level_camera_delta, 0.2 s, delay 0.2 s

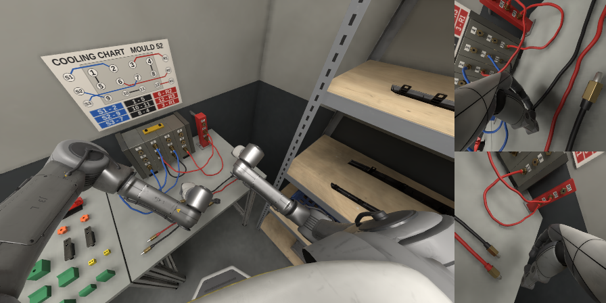R 83 628 521, 33 91 26, -62 0 78, 8, tips 17 34 122, 18 68 123, 6 47 80, -11 44 72. L -194 693 333, -39 91 -11, 30 1 -95, 0, tips 18 -38 122, 19 -60 124, 7 -49 69, -12 -47 61. Base. Camera 717, 0 73 69, 100 0 0

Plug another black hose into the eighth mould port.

R473520481504500497500t500500500i500499499m500500500r500500500 L496495512500524499500t500494498i501505498m500501500r500500500 B500500500
